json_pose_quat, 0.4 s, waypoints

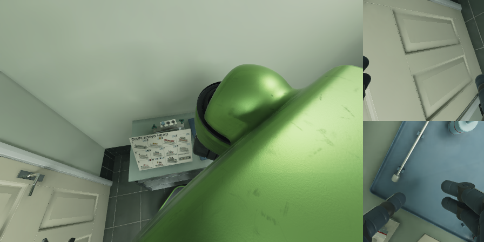R 308 -696 149, 0 0 -100, -100 2 0, 44, tips 0 -31 146, 12 30 146, -12 30 146. L 427 421 185, 68 18 -71, -68 -18 -71, 126, tips 0 75 145, 12 -74 147, -12 -74 147. Base. Head -52 55. Camera 76 -59 992, 35 -45 -82, -79 -61 0
{"right": {"position": [0.308, -0.696, 0.149], "rotation": [0.001, -0.699, 0.716, -0.001], "gripper": 0.044, "thumb": [0.000, -0.031, 0.146], "index": [0.012, 0.030, 0.146], "middle": [-0.012, 0.030, 0.146]}, "left": {"position": [0.427, 0.421, 0.185], "rotation": [0.304, -0.733, 0.562, -0.234], "gripper": 0.126, "thumb": [0.000, 0.075, 0.145], "index": [0.012, -0.074, 0.147], "middle": [-0.012, -0.074, 0.147]}, "base": [0.000, 0.000, 0.000], "head": [-0.909, 0.959]}

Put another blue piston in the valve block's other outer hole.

{"right": {"position": [0.232, -0.781, 0.122], "rotation": [-0.002, -0.619, 0.786, -0.001]}, "head": [-0.907, 0.959]}
